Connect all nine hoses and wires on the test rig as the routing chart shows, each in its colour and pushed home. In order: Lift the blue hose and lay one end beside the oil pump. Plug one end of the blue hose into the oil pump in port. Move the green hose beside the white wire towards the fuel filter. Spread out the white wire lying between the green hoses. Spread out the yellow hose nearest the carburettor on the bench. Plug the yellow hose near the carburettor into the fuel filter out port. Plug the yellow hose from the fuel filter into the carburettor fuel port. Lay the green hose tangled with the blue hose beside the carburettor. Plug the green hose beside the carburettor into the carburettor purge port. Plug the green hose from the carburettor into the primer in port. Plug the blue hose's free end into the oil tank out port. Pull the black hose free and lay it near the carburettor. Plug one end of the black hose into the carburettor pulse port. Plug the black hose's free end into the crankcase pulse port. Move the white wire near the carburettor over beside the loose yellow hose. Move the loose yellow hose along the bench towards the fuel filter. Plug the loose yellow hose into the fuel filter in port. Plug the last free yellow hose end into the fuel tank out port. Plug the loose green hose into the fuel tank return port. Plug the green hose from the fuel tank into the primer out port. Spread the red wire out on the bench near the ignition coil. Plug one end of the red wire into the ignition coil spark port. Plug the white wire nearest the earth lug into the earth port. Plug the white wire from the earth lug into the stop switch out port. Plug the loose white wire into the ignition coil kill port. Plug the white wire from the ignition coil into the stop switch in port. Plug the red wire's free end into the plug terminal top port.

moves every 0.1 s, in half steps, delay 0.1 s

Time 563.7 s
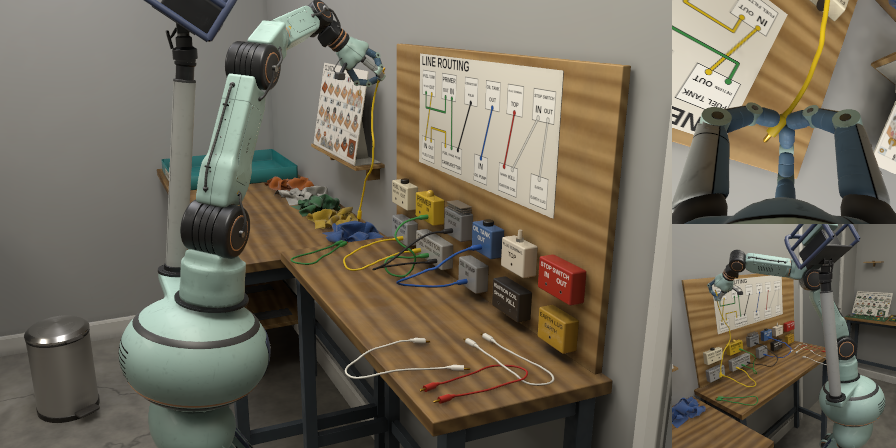C518 R528553752570567525466500594008t500486632i508507632m493508631e451535659

hold
hold
hold
hold
hold
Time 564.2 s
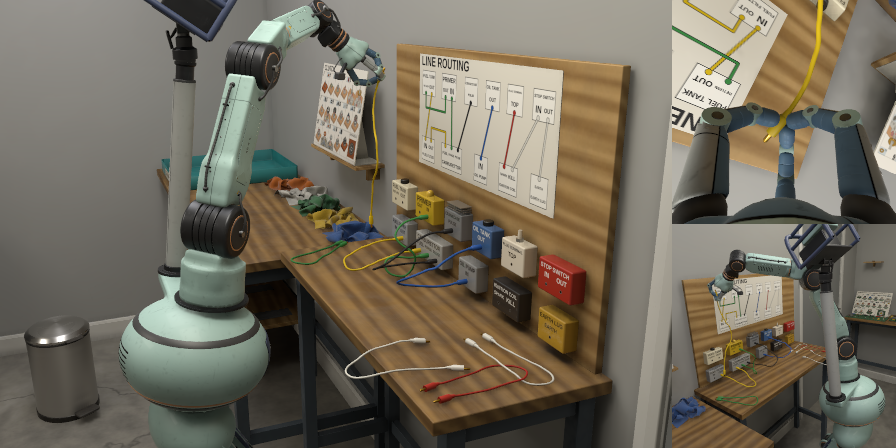C518 R528553752570567525466500594008t500486632i508507632m493508631e451535659

hold
hold
hold
hold
hold
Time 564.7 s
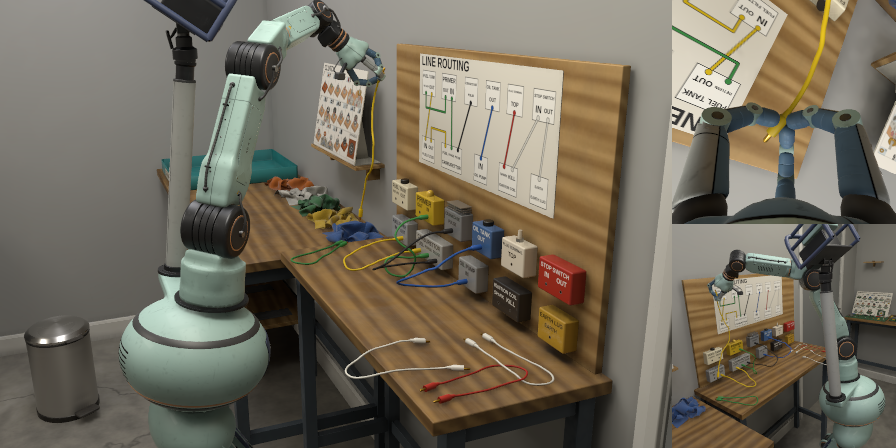C518 R528553752570567525466500594008t500486632i508507632m493508631e451535659

hold
hold
hold
hold
hold
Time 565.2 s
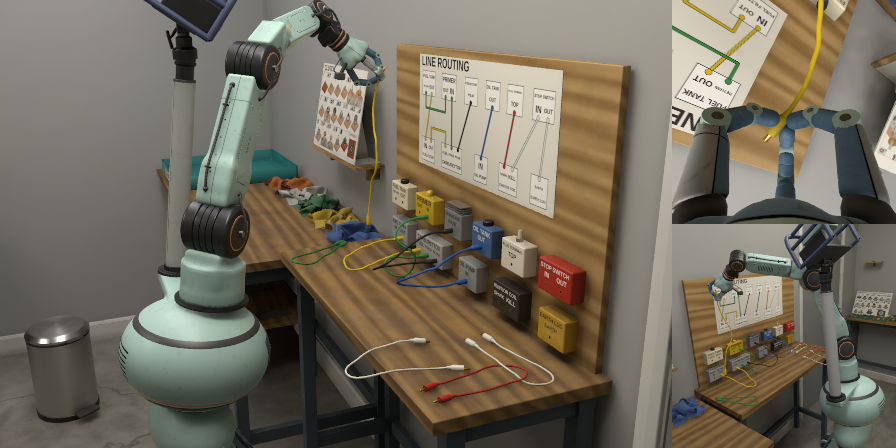C518 R528553752570567525466500594008t500486632i508507632m493508631e451535659

hold
hold
hold
hold
hold
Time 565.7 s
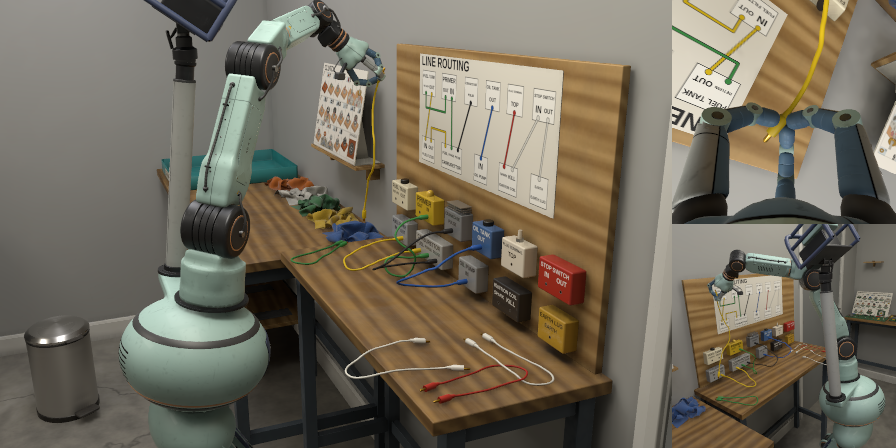C518 R528553752570567525466500594008t500486632i508507632m493508631e451535659

hold
hold
hold
hold
hold
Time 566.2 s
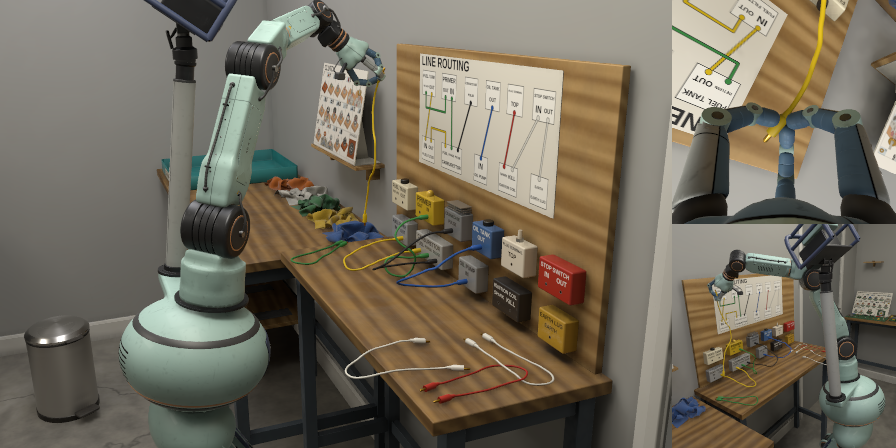C518 R528553752570567525466500594008t500486632i508507632m493508631e451535659

hold
hold
hold
hold
hold
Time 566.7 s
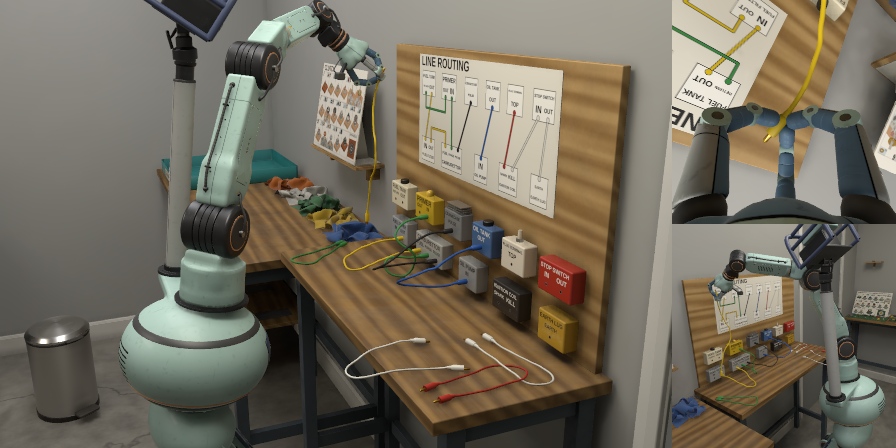C518 R528553752570567525466500594008t500486632i508507632m493508631e451535659

hold
hold
hold
hold
hold
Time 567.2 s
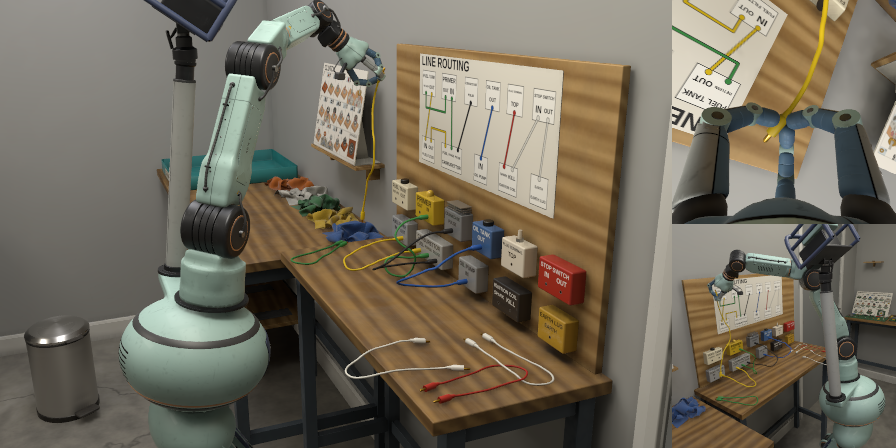C518 R528553752570567525466500594008t500486632i508507632m493508631e451535659

hold
hold
hold
hold
R504510499
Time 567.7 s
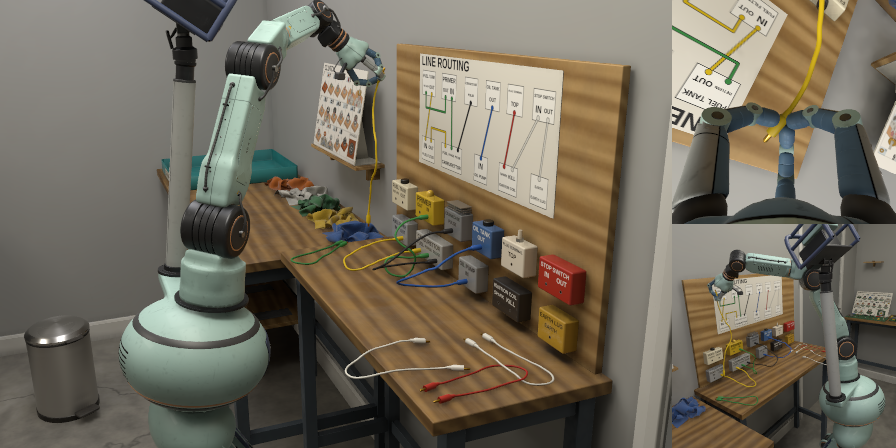C518 R528553752570567525466500594008t500486632i508507632m493508631e451535659

R509520498
R511526497
R511528497
R509530496500500502500
R509530496
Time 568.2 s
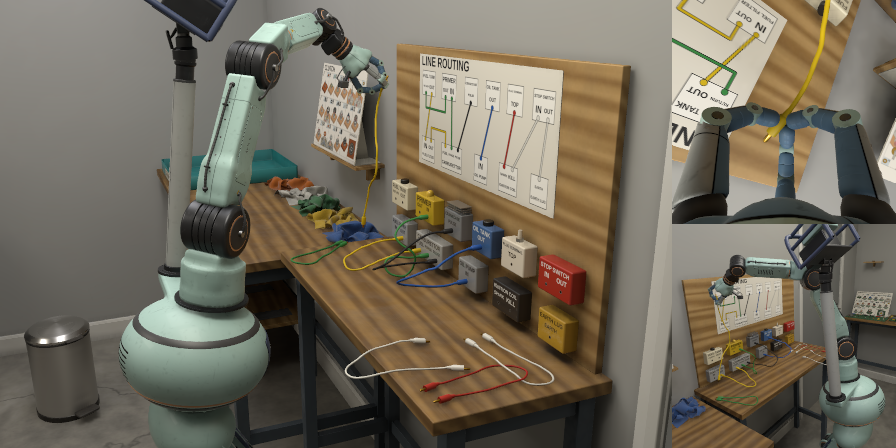C518 R531559751570567525466500594008t500486632i508507632m493508631e451534658

R507530498500500502500
R504530499500500502500
R502530500500500502500
R498530501499500504500
R493530502
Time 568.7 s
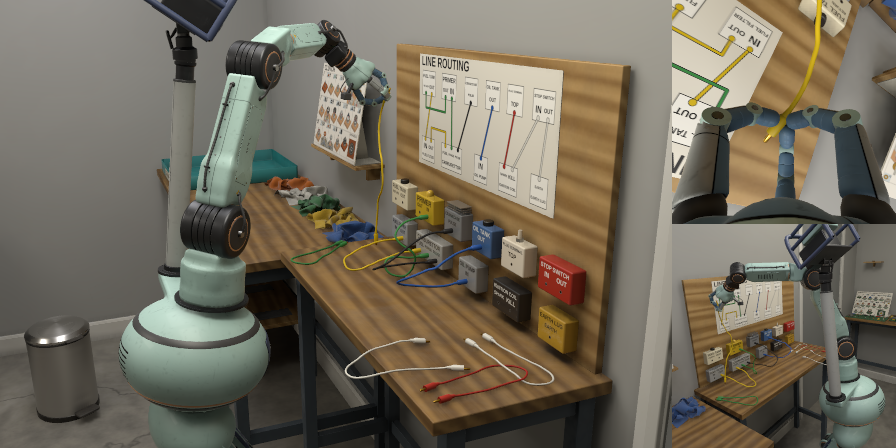C518 R532568751569568525466500594008t500486632i508507632m493508631e452534657

R489530503499500506500
R485530504496500507500
R480534506496500507500
R476540505498502510500
R473542502497502512500
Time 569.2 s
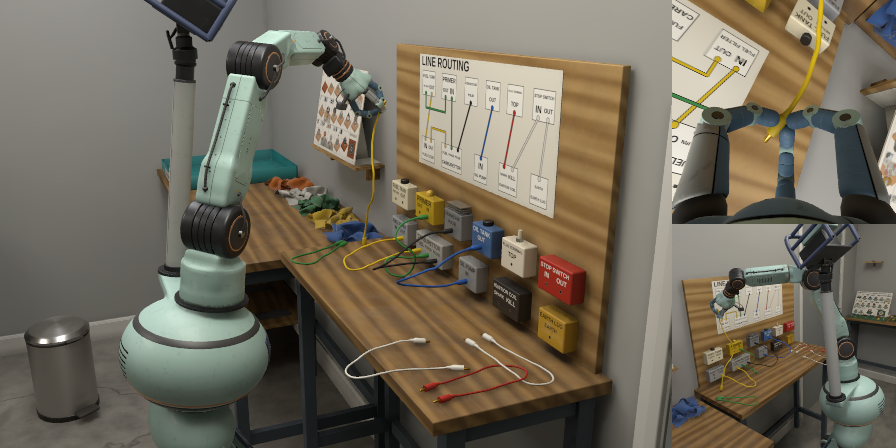C518 R528577752565572523466500594008t500486632i508507632m493508631e452535658

R468546503495502511500
R465546502495502513500
R461548501494504515500
R459546500494504515500i497499498m505490492
R456548502494504515500t500506497i498499499
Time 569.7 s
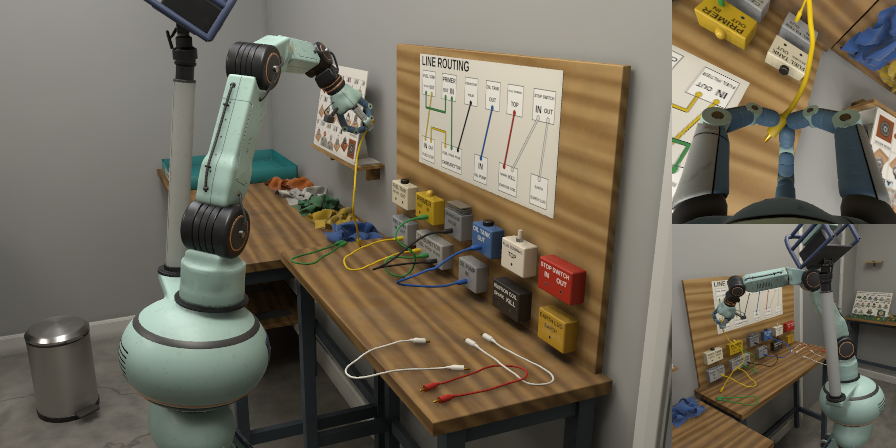C518 R518590752556581518469500595008t500486632i508507632m493508631e451535660

R454548501496504517500m505490493
R456550502496504517500
R459550498496504517500i498499498m506490492
R458550496496506517500i498499499m505490492
R457552492494508517500
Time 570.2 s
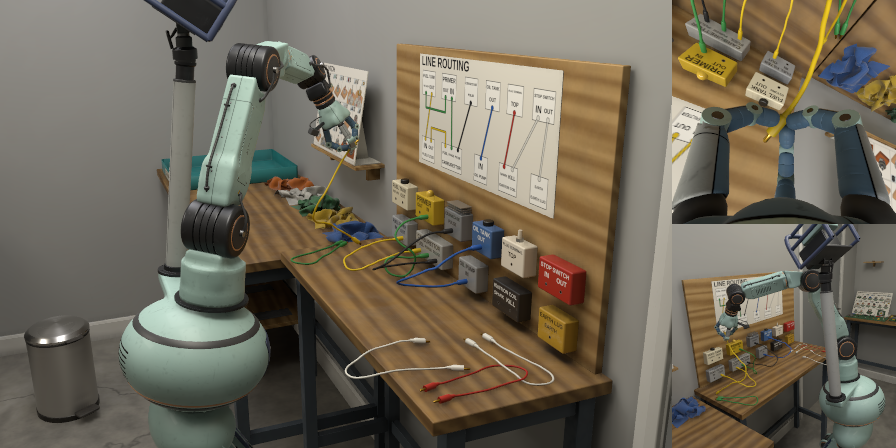C518 R507602752546588513472500596008t500486632i508507632m493508631e451536662

R458554486496510517500
R457556481495512519500
R461552476495514519500
R463552473497518520500i499499499
R464552469497520520500t500507496i497498498m506490491
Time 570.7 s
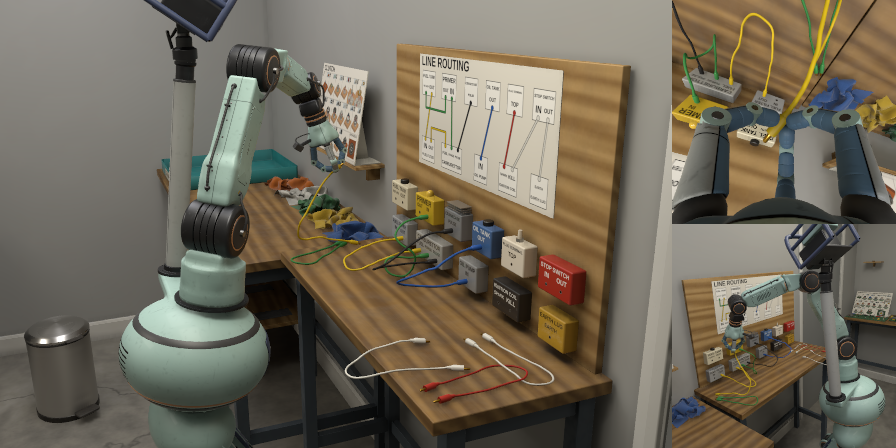C518 R494618747530595505484500599008t500486632i508507632m493508631e451537664

R463552466497522522500t500508496i496497497m507489491
R465550465499522522500t500509495i495497496m508489490
R467550465501522521500m507489490
R472552462502522519500m507489491
R479552460500524516500
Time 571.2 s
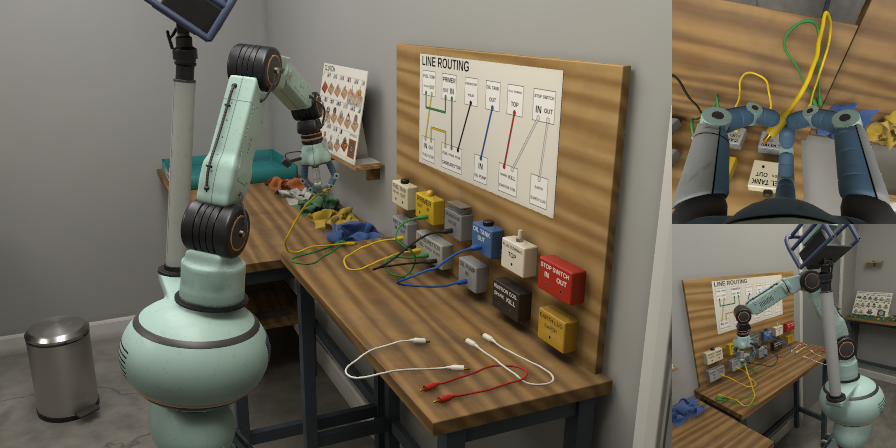C518 R484633738512599500505500600008t500486632i508507632m493508631e451536662

R488552458501524515500
R492554457501524513500t500507496i497498498m505490492
R500552451502524509500i498498498m504491493
R506546448501522504500t500506497
R513544448501522502500t500507496i497498498m507489491
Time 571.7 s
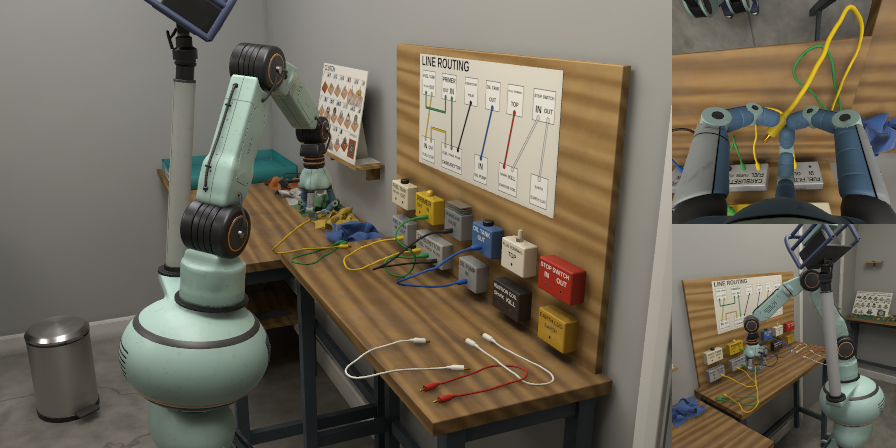C518 R482647725501600500527500596008t500486632i508507632m493508631e453536660

R517544448500522502500i498498499m506490492
R520546449500522502500t500506497i499499499
R522546452500520500500m505490493
R523544454500516500500
R524544459498514500500t500507496i498498498m506490492
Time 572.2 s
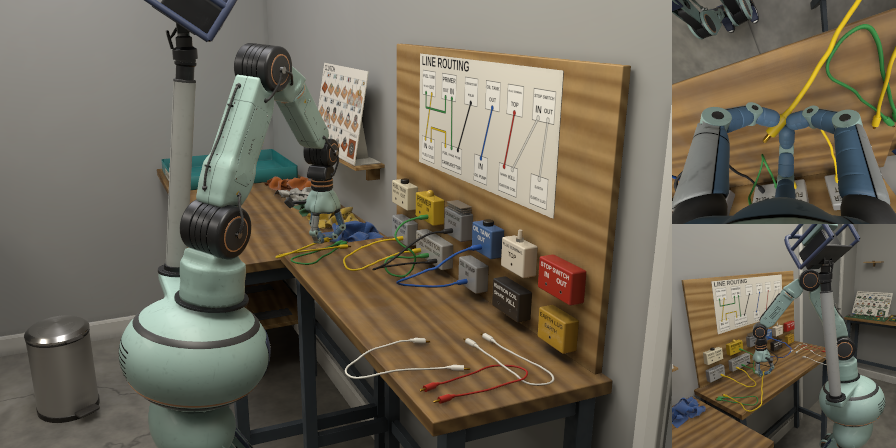C518 R486658713499600500544500590008t500486632i508507632m493508631e457536657

R526544461499514498500i499499499
R529544464500512498500
R530544468500508500500i498498499
R531544473500506500500
R528544476500506500500
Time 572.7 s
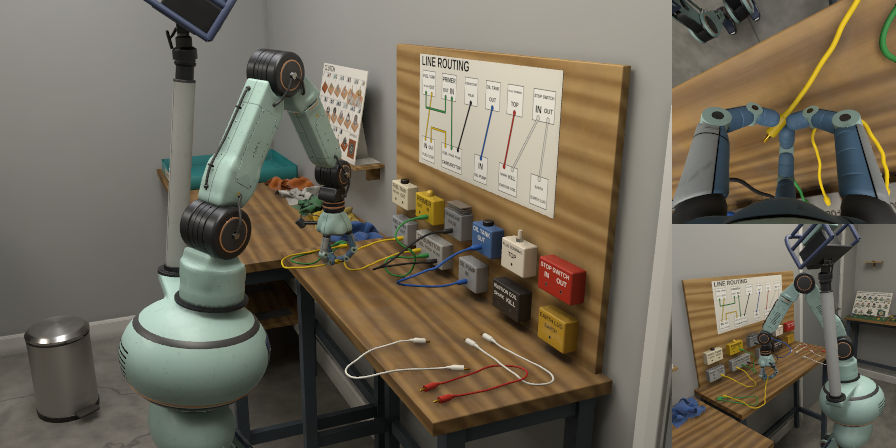C518 R494672702499600500555501584008t500486632i508507632m493508631e463539659

R524542479500506500500t500506497i499499499
R515534487
R505524495
R500514498499500498500
Rm505490493
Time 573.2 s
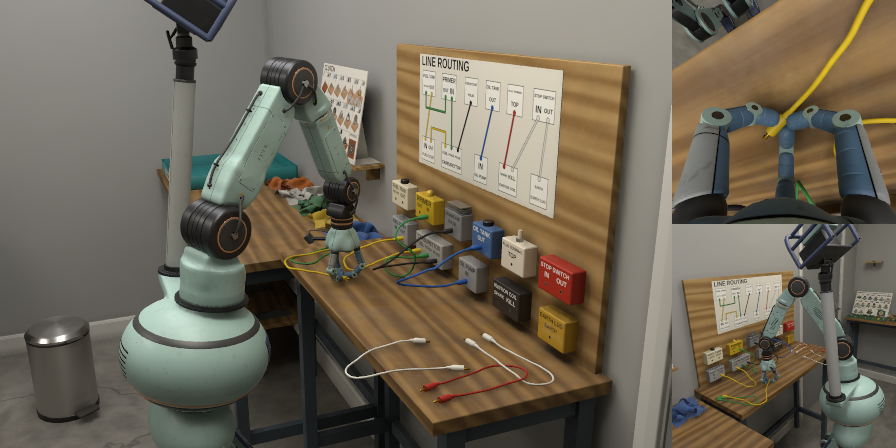C518 R499681698499600500557501582008t500486632i508507632m493508631e470544663

Rt500507496
Ri497498499m506490492
Rt500506497m506493494
Rt500502499i499499499m502497498
Rt500499500i501501500m499500500
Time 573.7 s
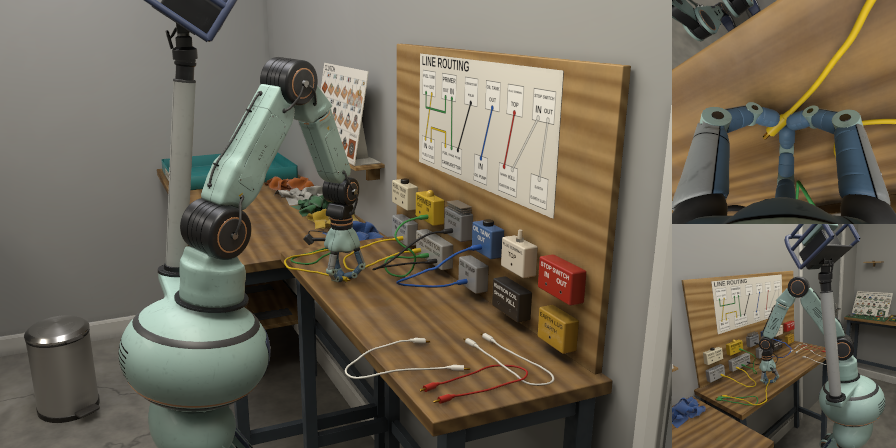C518 R499681698500600500558500582008t500486632i508507632m493508631e470544663

Rt500496500i503502500m497501500
Rt500495500i505503500m495503500
Rt500488502i514506501m488505501
Rt500493501i511504501m489504502
Rt500496500i508502501m492502502
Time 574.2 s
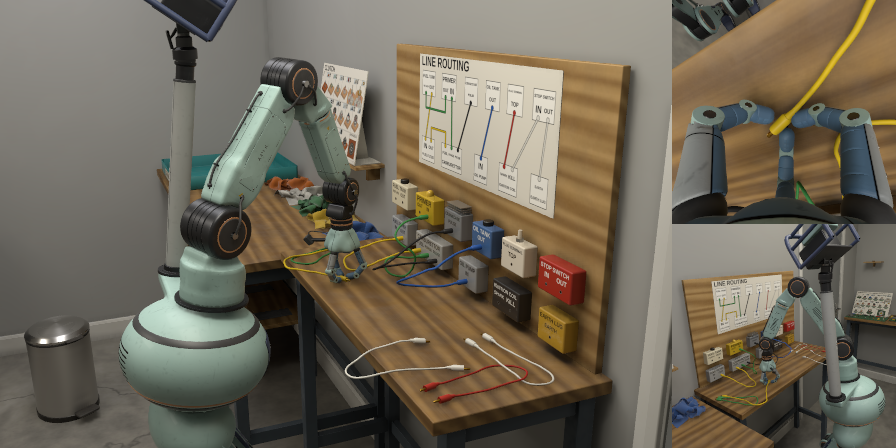C518 R499681698500600500558500582025t500477633i516511632m486512631e471544663

Rm496500501
hold
R500498500
R500484500m499500500
R502466500
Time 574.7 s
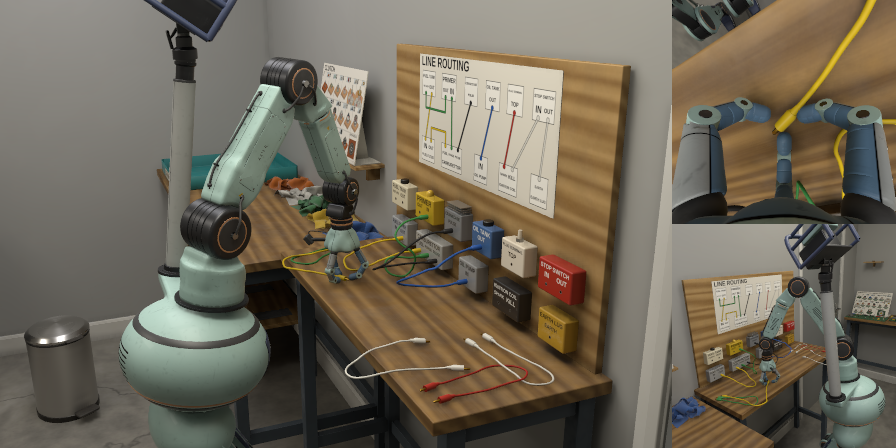C518 R499681698500600499558500582032t500475633i520512633m480512633e470544663

R502450500
R502442500
R500448500
R500462500
R500480500
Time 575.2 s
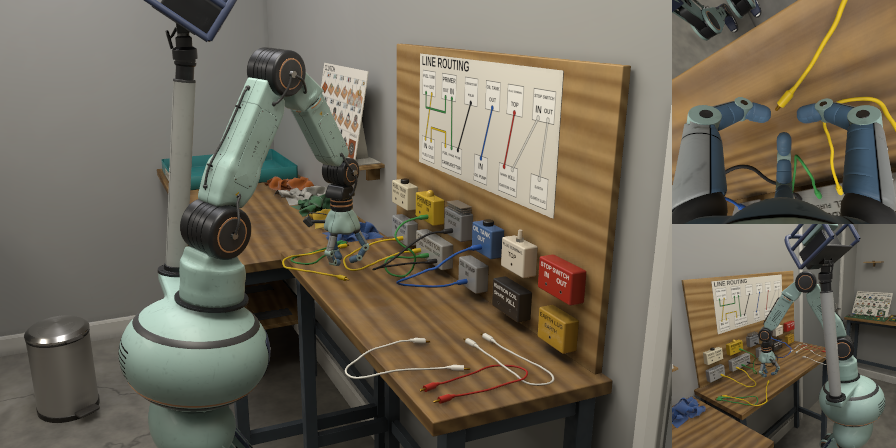C518 R499667698500600500558500582033t500475633i521512633m479512633e464538656

hold
hold
hold
hold
R499482504500496500500t500498500i502501500m498501500
R500458510500490500500
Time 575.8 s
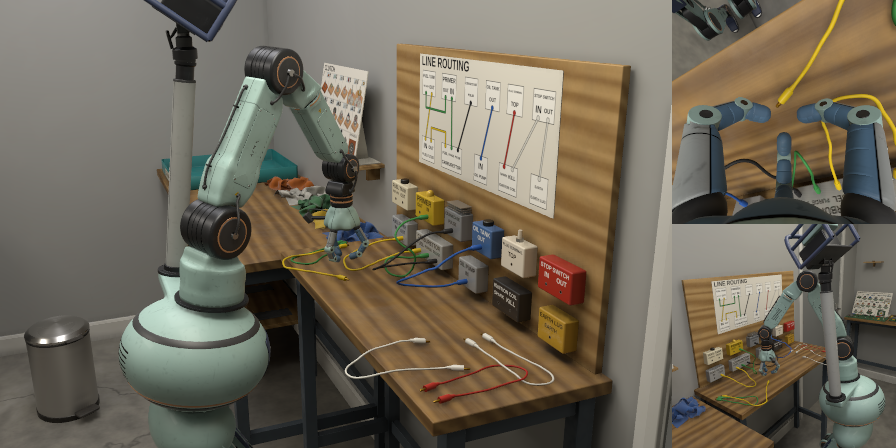C518 R499666698500600499557501582033t500475633i521512633m479512633e463537655

R500428516500482500500
R500406525500474502500
R500394541500460502500
R499398557500446502500
R498426569499434504500
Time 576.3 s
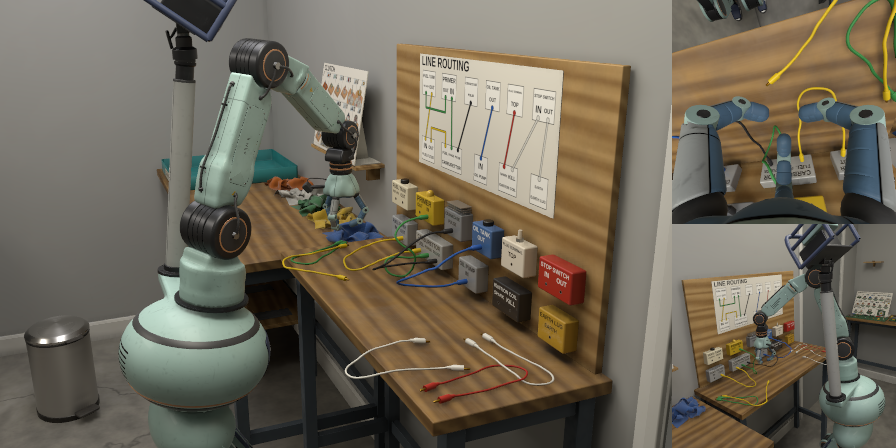C518 R499646704500600500539500592037t500473633i522513633m477513633e456533649

R499458574499426504500
R498484576501424502500
R498498576501424502500
R499504574501424502500
R499504574501424502500
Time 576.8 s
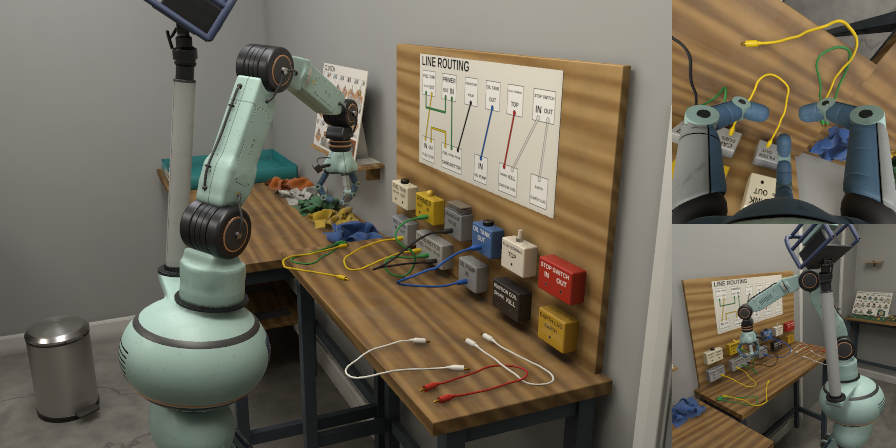C518 R498634726498600498466501594037t500473633i522513633m477513633e458536657

R500504576504424501500
R498502576504426501500
R499500574503426503500
R501500574503424503500
R501504574504426501500
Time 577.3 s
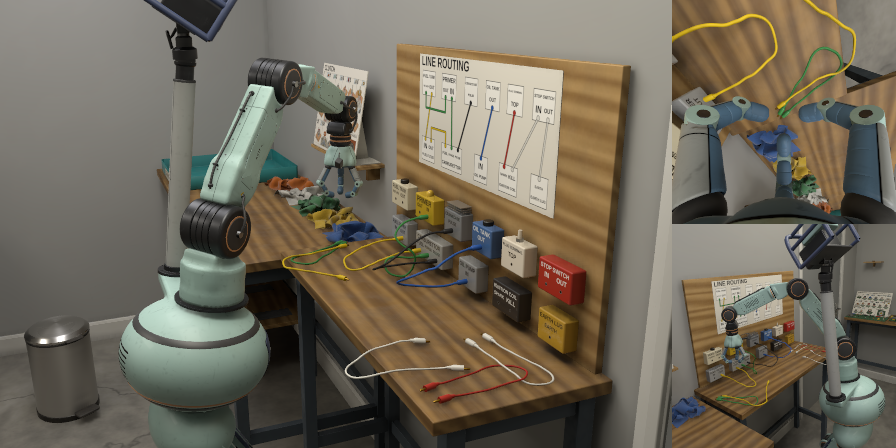C518 R498635746497600498412498548037t500473633i522513633m477513633e462545672

R499514574504426501500
R499538572503426503500
R500564568503430503500
R501584556504444501500
R501590539504462501500
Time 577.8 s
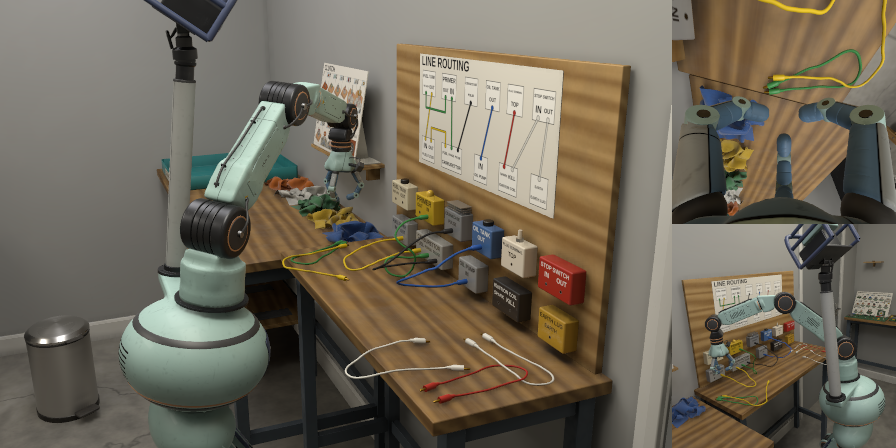C518 R498645766495600498402495482037t500473633i522513633m477513633e465560689

R499572522504476501500
R499548512502486500500
R499524504
hold
R500500500
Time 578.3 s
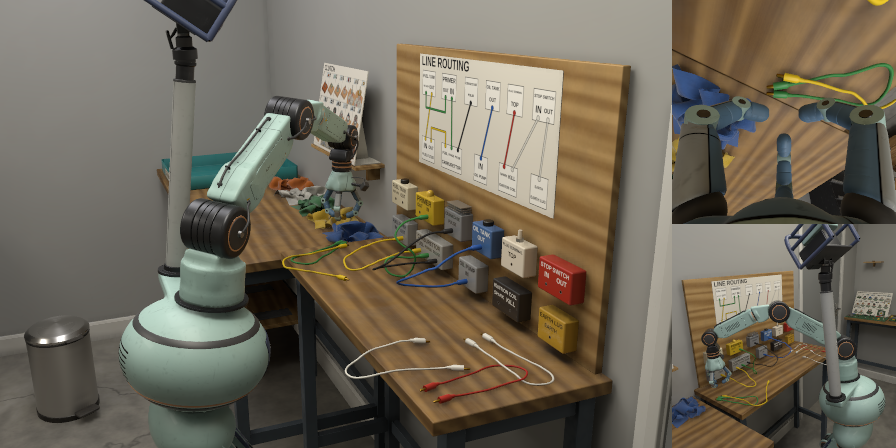C518 R498659770495600498406495466037t500473633i522513633m477513633e467570696

hold
hold
R500518498498502510500
R502538499493504521500
R505554497491506529500
R503558497490506533500
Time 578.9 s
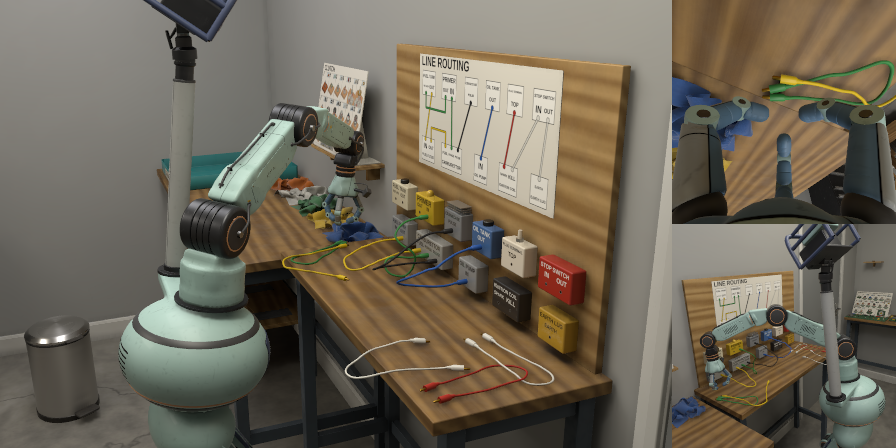C518 R498663770488599496406487467037t500473633i522513633m477513633e470575698

R503554497491504527500
R501546496496502517500
R501536496498502510500
R500526498
R499516496
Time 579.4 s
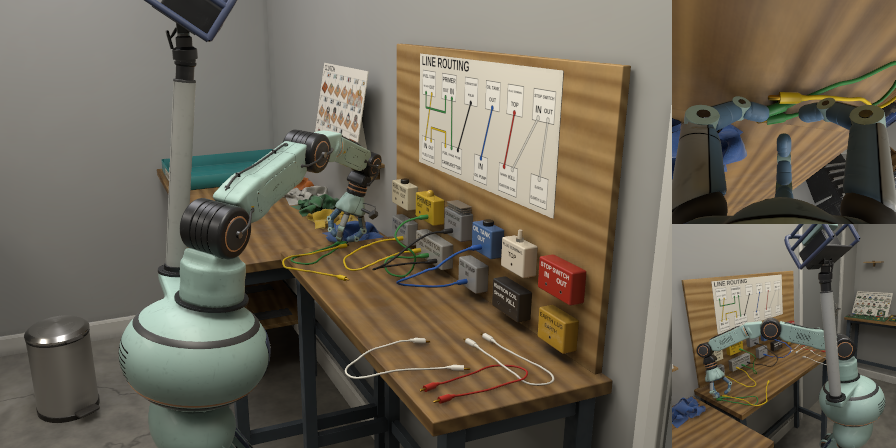C518 R498676769468594490410466472037t500473633i522513633m477513633e477593702

R497510489
R496504483500502500500
R499500477500504500500
R504500474500506500500
R507498473500508500500
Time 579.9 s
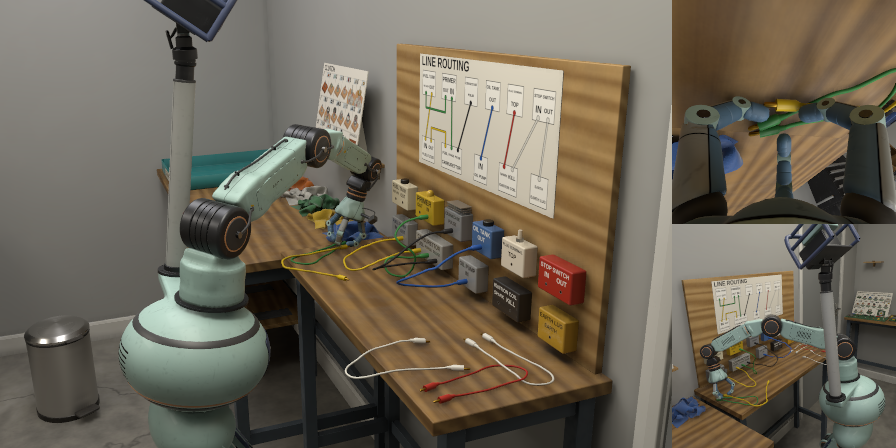C518 R497679765467594491410466474037t500473633i522513633m477513633e477589701

R507498473500508500500
R509498471500508500500
R509500469500508500500
R509500469500508500500
R511500470500508500500
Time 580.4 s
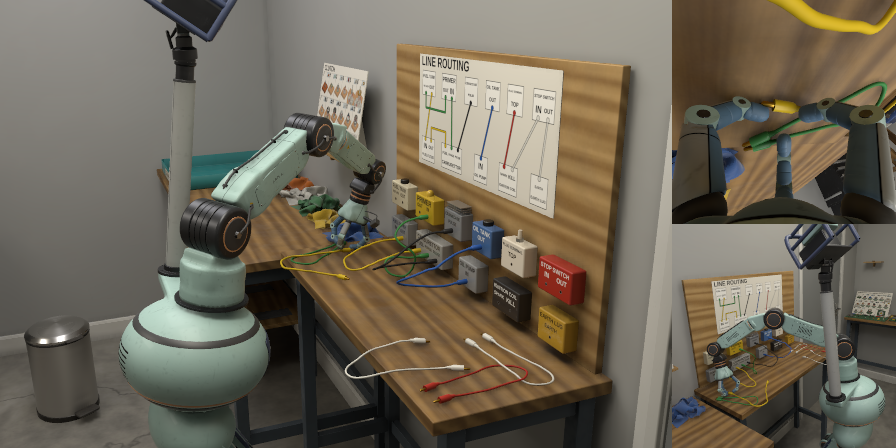C518 R499678757466594494408466481037t500473633i522513633m477513633e479581695

R511498472498508500500
R507488481499510496500
R504478491502514492500t500502500i500499500m501500500
R502468500501522488500t500504499i496498498m504498498
R502466507499532487500t500501500i500499500m501500500
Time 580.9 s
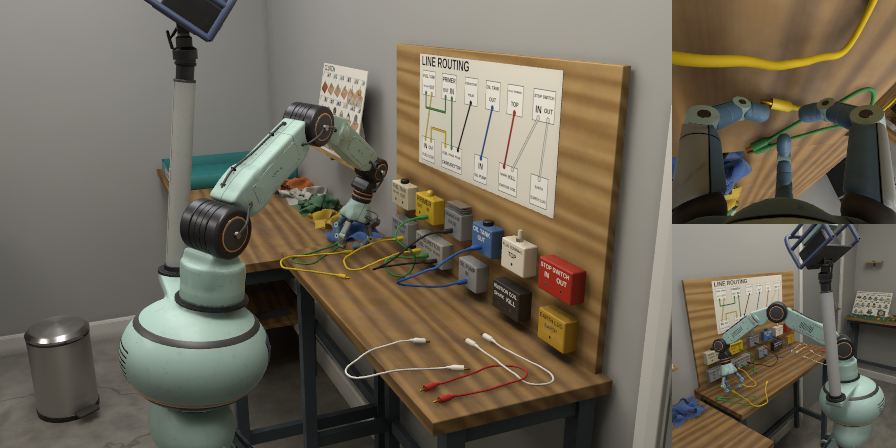C518 R501676752469595497406469490036t500474633i522513633m477513633e479574690

R505470505499540487500t500503499i496498498m504497498
R508478502499546487500t500500501i500500501m500500501
R508482500498550489500
R508484500496552491500
R508484500496550491500t500499500
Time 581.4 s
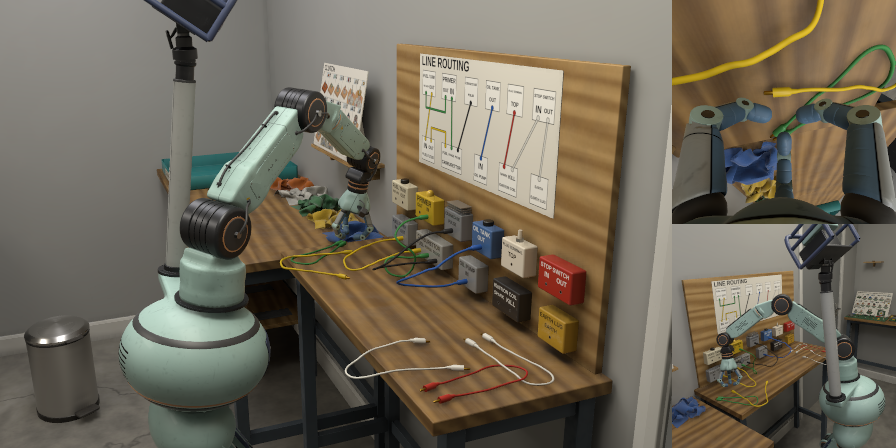C518 R503669753481598506406480527031t500477633i520512632m480512632e475564686

R506484501496550491500
R506482501494550490500
R506484501492550492500
R507484504492552492500
R507484504492552492500
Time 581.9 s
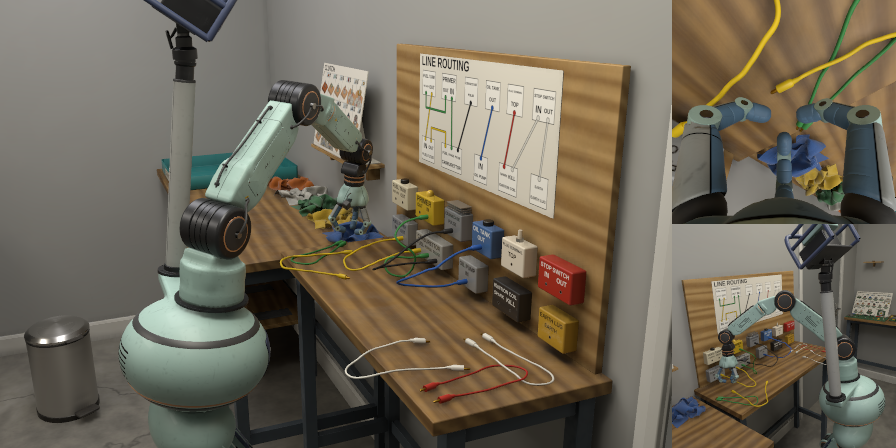C518 R506664753493600507431491572032t500476633i520512633m480512633e472559684

R506482501491550494500
R506484501491548496500
R505488503493538496500
R503492503495528497500
R502494500496516499500
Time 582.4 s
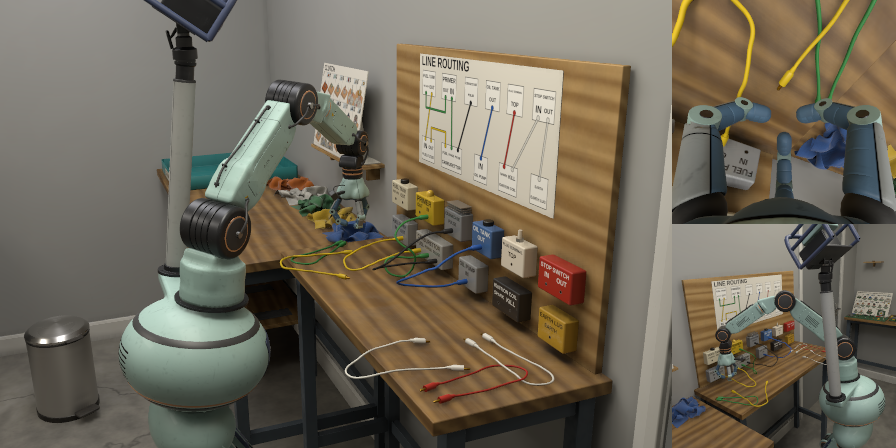C518 R508660754500600501467499594032t500476633i520512633m480512633e470559685

R500498500
hold
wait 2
R495500503
R490498506502498500500
R491498504
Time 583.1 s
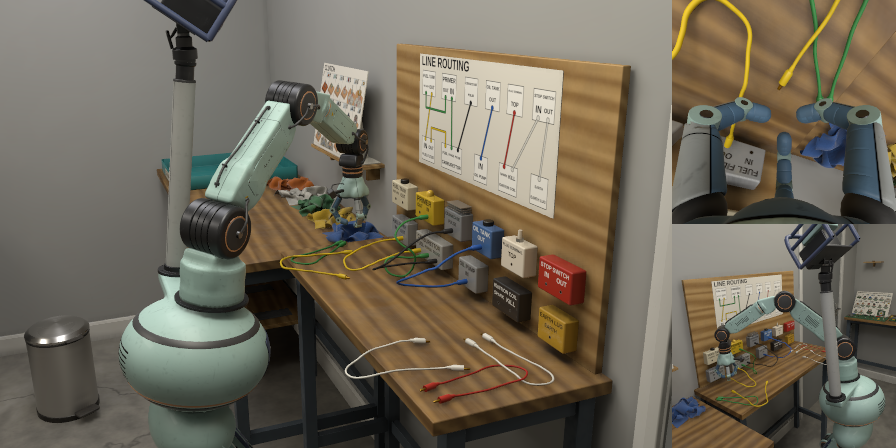C518 R507660754500600499471501596032t500476633i520512633m480512633e470560685

hold
R500500500
hold
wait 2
R497512497500502500500
R493528494500504500500
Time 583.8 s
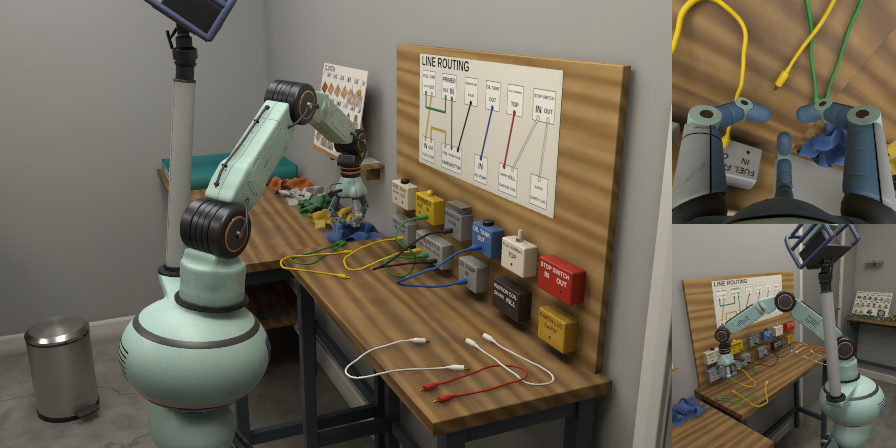C518 R506659755500600500470500595032t500476633i520512633m480512633e469559685

R490544491500504500500
R489554487500504500500
R491558487500506500500
R494556492
R495546495500502500500
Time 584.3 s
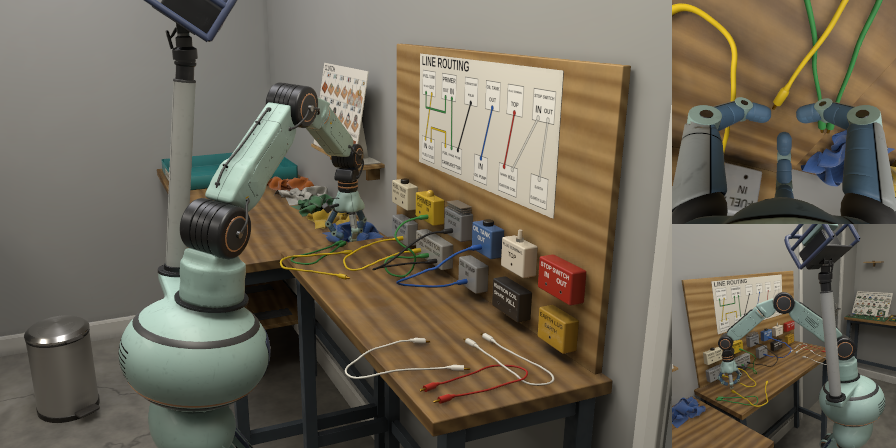C518 R504670752500600500473500596032t500476633i520512633m479512633e470562687

R497536497
R498526500
R498520500
R500512500
hold
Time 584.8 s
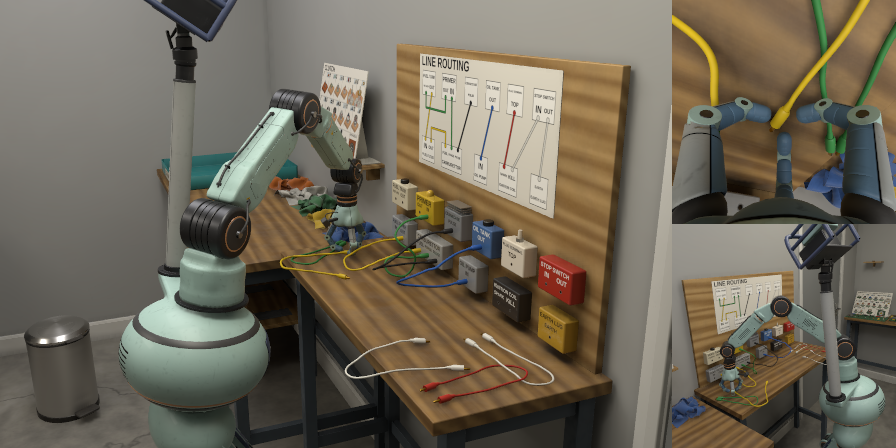C518 R503680752500600500475500597032t500476633i520512633m479512633e472565690

hold
Rt500506500i495497500m505497500
Rt500502499i499499499m501499499
Rt500504498i495497497m505497497
Rt500504500i496498500m504497500
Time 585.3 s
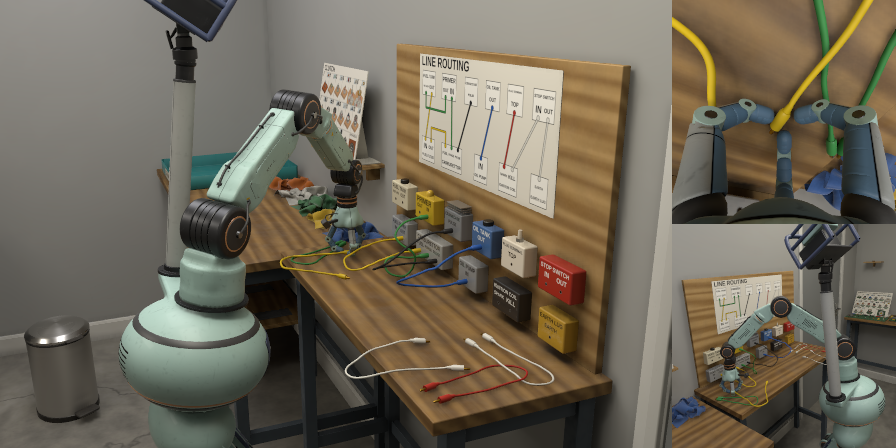C518 R503681752500600500475500597026t500479632i518510632m482511632e472566690

Rt500509501i497498501m503498501
Rt500503501i497499502m503498502
Ri496498500m504498500
Rt500500499i498498499m502499499
Rt500505497i495496496m505497496
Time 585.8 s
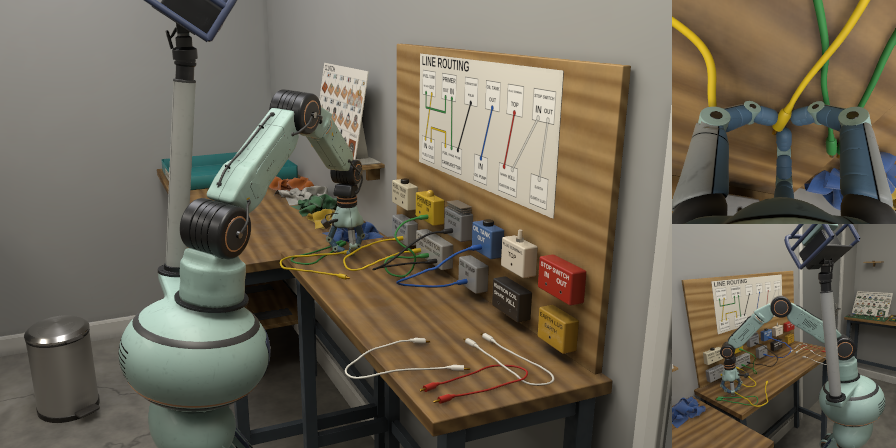C518 R503681752500600500475500597016t500483633i513508633m486508633e472566690

Rt500507496i494496495m506496495
hold
Rt500507496m505495496
Rt500506497i497496498
hold
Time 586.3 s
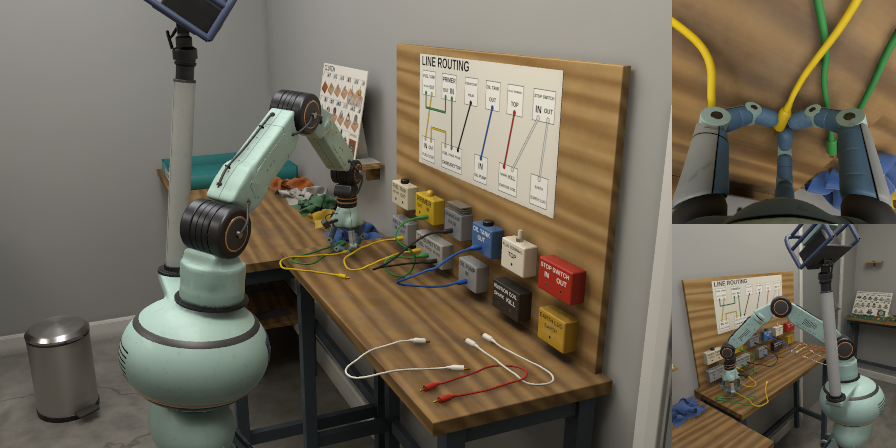C518 R503681752500600500475500597012t500485632i510508630m488508631e472566690

Rm505494497
R500498500i498495498m504494496
R509492506
R520486513500498500500
R530488520500494500500i499495498
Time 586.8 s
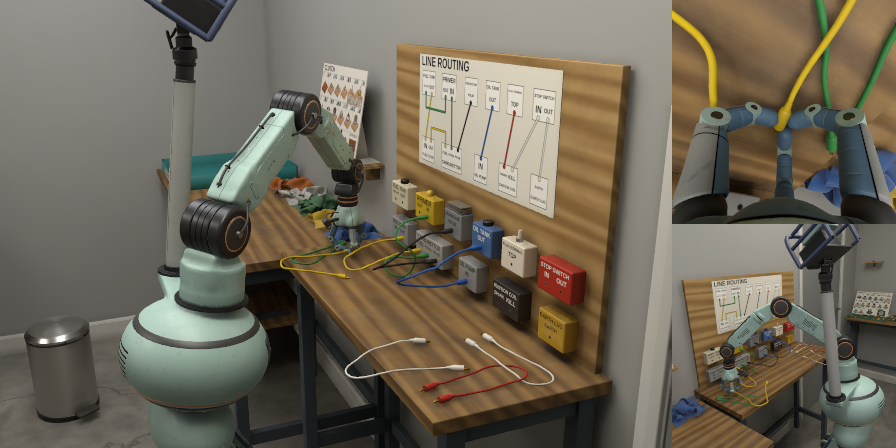C518 R504680752500600500475500597011t500485632i510507631m489507631e472566690

R535492525500494500500
R540496528500494498500
R542498531500494498500t500507496m503494497
R542502531500492500500
R540504528500492500500
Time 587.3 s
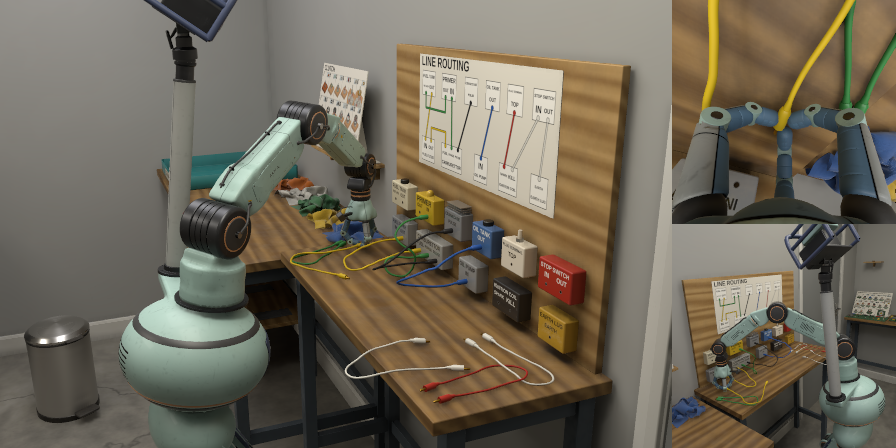C518 R514678760500600500469500595011t500485632i510507631m489507631e476573693

R530510520i500495499
R516514510
R505510503
hold
R500500500500498500500
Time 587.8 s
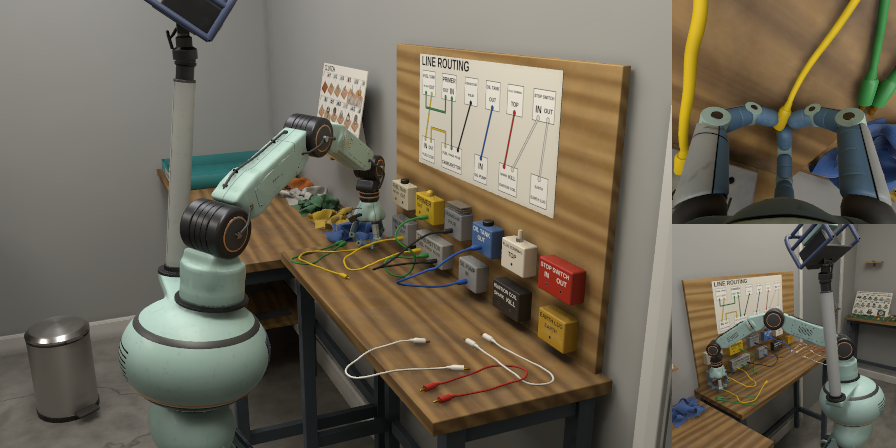C518 R520681763500600500467500594011t500485632i511507631m489507631e479582696

hold
Rt500508495i501495498m502494497
Rt500506496i500497499m502496498
Rt500502499i500499500m501498500
Rt500499500i501500500m499500500
